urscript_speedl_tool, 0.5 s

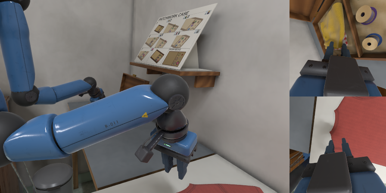R 97 283 393, 20 94 28, 80 1 -59, 28. L -261 349 1112, 15 73 66, -15 68 -72, 28. Base. Camera 420, 2 24 97, 100 -6 0

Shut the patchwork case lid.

speedl(in_tool([0.000, 0.000, 0.000, 0.00, 0.00, 0.00]), a=5) # right
rq_move(180) # right
speedl(in_tool([0.062, -0.095, -0.068, -0.10, 0.33, -0.39]), a=5) # left
rq_move(180) # left
set_base([0.000, 0.000, 0.000])
